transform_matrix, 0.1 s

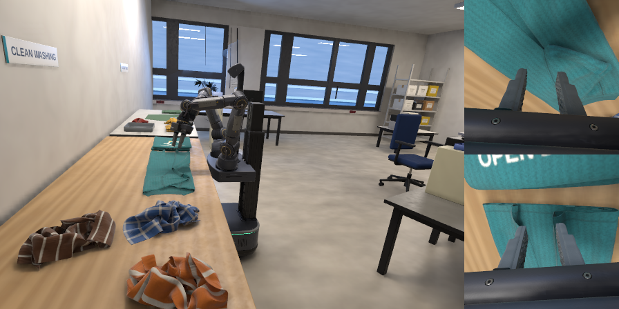R 395 67 901, 42 0 -91, -90 6 -42, 34. L 410 412 949, 23 26 -94, -74 67 0, 34. Base. Camera 422 1840 1318, -22 -94 -28, -98 21 7
right matrix: -0.052 -0.905 0.422 0.395 -0.998 0.056 -0.003 0.067 -0.021 -0.422 -0.906 0.901; gripper: 0.034
left matrix: -0.630 -0.743 0.225 0.410 -0.698 0.669 0.255 0.412 -0.340 0.004 -0.940 0.949; gripper: 0.034
base: 0.000 0.000 0.000

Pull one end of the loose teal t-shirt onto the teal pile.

right matrix: -0.165 -0.895 0.415 0.387 -0.983 0.181 -0.001 0.069 -0.074 -0.408 -0.910 0.900; gripper: 0.039
left matrix: -0.683 -0.688 0.243 0.431 -0.647 0.725 0.236 0.381 -0.339 0.004 -0.941 0.947; gripper: 0.038
